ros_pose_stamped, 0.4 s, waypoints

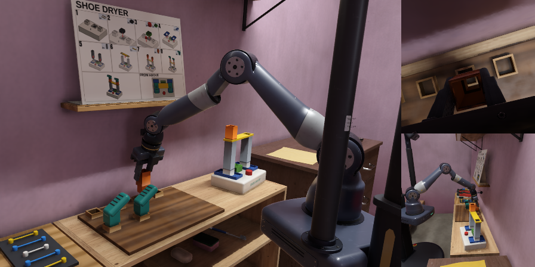R 550 423 827, 32 14 -94, 40 -92 0, 36. Base. Camera -557 690 1227, 89 -40 -20, -40 -92 5
pose: {position: {x: 0.5500, y: 0.4234, z: 0.8274}, orientation: {x: -0.964, y: -0.199, z: -0.173, w: 0.037}}
gripper: {position: 0.0362}
base: {forward: 0.0000, left: 0.0000, turn_left: 0.000}

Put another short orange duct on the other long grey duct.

pose: {position: {x: 0.5409, y: 0.2753, z: 0.8821}, orientation: {x: -0.962, y: -0.215, z: -0.164, w: 0.039}}
gripper: {position: 0.0269}
